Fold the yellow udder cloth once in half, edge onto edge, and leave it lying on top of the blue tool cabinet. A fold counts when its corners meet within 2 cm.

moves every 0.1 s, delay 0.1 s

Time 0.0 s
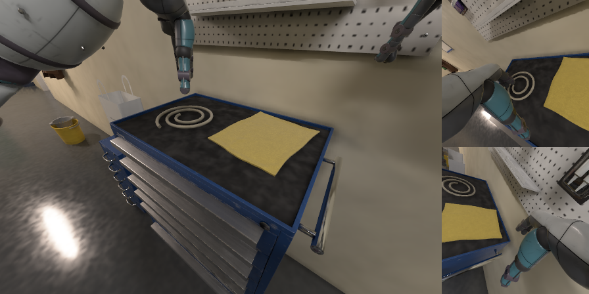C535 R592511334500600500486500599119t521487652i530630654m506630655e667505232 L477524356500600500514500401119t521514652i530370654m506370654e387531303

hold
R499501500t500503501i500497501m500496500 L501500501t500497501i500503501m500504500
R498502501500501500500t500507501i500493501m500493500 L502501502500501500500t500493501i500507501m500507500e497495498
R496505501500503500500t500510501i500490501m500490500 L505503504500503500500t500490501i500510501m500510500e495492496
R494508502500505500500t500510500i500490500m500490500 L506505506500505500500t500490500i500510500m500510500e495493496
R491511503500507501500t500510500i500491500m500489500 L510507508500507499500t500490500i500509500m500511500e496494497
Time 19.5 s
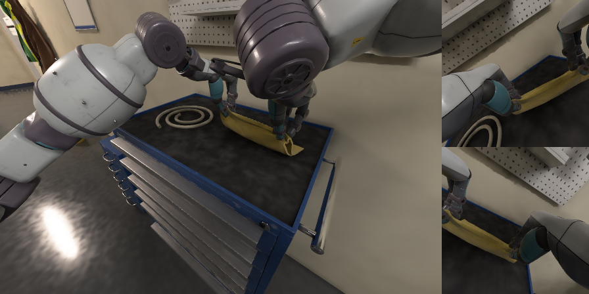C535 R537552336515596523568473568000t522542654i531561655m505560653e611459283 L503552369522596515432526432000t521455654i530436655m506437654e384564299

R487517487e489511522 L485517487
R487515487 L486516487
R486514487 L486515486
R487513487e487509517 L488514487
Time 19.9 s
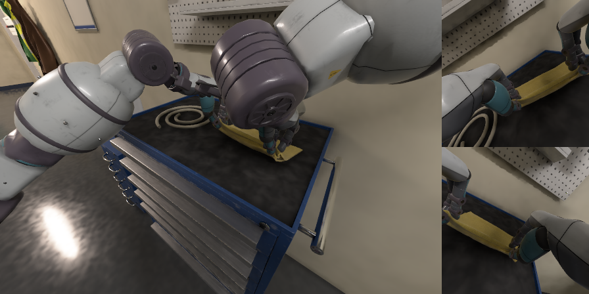C535 R531559331515596523568473568000t522542654i531561655m505560653e604461291 L497559363522596515432526432000t521455654i530436655m506437654e377569293

R489512489e494519523 L489513489
R492512491e497524525 L491511491
R492510492e496523524 L492509492
R493508492e497520519 L493507493
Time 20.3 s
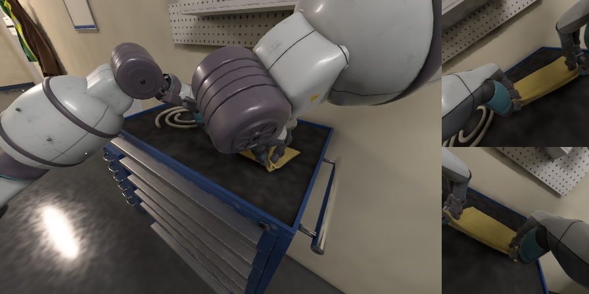C535 R527563327515596523569473568000t522542654i531561655m505560653e602467297 L494563359522596515432526432000t521455654i530436655m506437654e373571289

R494505494e498515513 L494505495
R497503497e499509508 L497504498
R499502499e500505505 L499502500
hold
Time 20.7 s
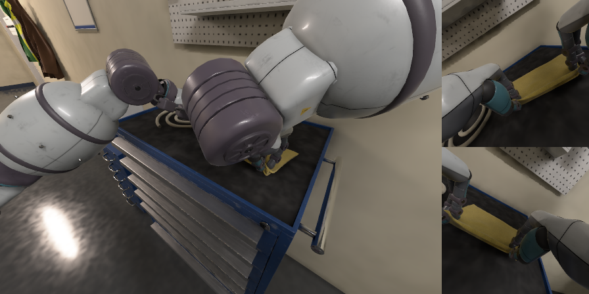C535 R525564325515596523569474568000t522542654i531561655m505560653e601474304 L492565357522596515432526432000t521455654i530436655m506437654e371572286

hold
hold
hold
R501499500499500501500i497483493m501494497 L500499500t503471489i498520492m500507496
R501498500498500502500t502517494i498496498m500505500 L500498500499500502500t502484494i499505498m499497499
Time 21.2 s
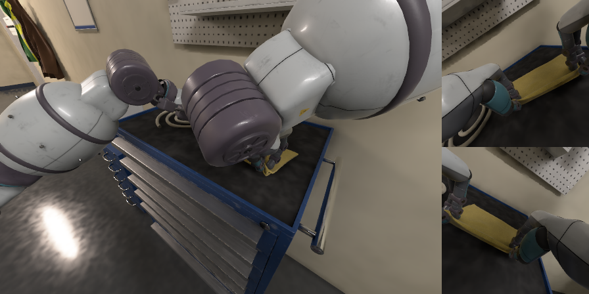C535 R525564325514596522569474568000t522542654i533560654m506560653e602474304 L492565357522596515432526432000t521455654i531436655m506437654e371572286

R501497500497500503500t499492499i497518502m500526503 L501497500497500503500t500509499i499484501m499479501
R501497500496500504500t499475500i496537502m500540503 L501496501495500505500t500526500i499467500m500463502
R502497501494500506500t500470501i499531500m501530501 L501496502494500506500t500531500i499467498m501471500
R502497502493500507500t500481500i498518498m500515498 L501496502493500507500t500521500i499480498
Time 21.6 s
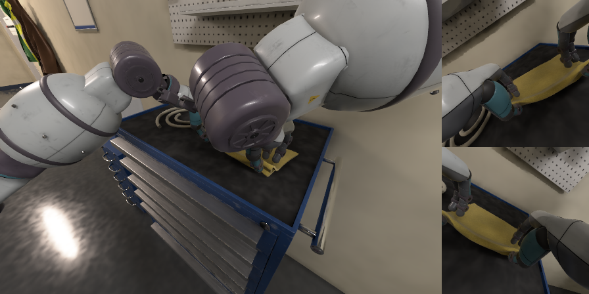C535 R525563325509598516570482569050t521523654i531591656m506596656e607476302 L492564358516598509430518431049t522476654i530408656m506405656e374568290

R502497502492500508500t500494499i499508498m500504498 L502497501492500508500t500507499m500496499
R501498502492500508500 L502498502492500508500t500501500
R502499502493500508500 L502498502493500508500
R501499502493500507500 L502499501493500507500
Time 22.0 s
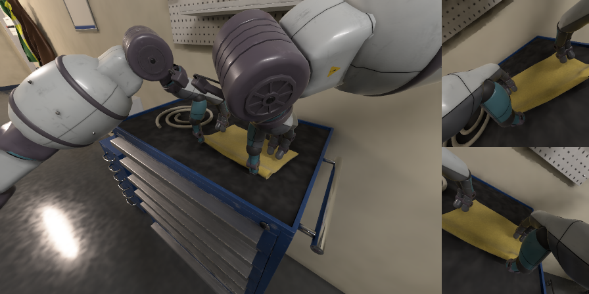C535 R525563325499600506571496570062t521517653i530599654m506599654e614479299 L492563358507600499429504430062t521484653i529401654m506401655e378563295

R501498501494500506500e517513496 L501499501494500506500
R500498501496500505500 L500499501496500505500
R500500500497500503500 L500500501497500503500
R500500500 Le501494502
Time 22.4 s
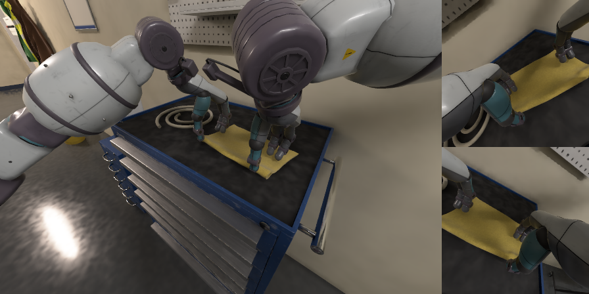C535 R525562325491600499571507570062t521517653i530599654m506599654e621483297 L492562358498600492429493430062t521484653i529401654m506401655e382558299

L499500500500500501500
R500500500500500501500
L500500500500500500500
hold
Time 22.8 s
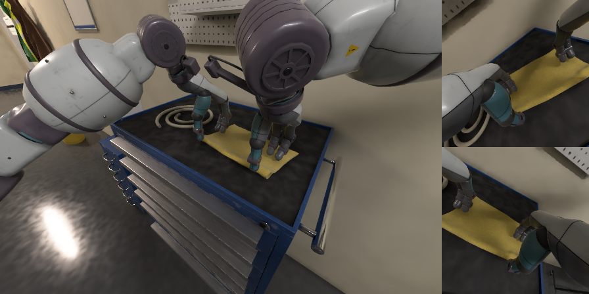C535 R525562325490600498571508570062t521517653i530599654m506599654e622484297 L492562358497600491429492430062t521484653i529401654m506401655e382556299

hold
R500502500 L499501500
R500503500 L499503500
R500504500 L500504500
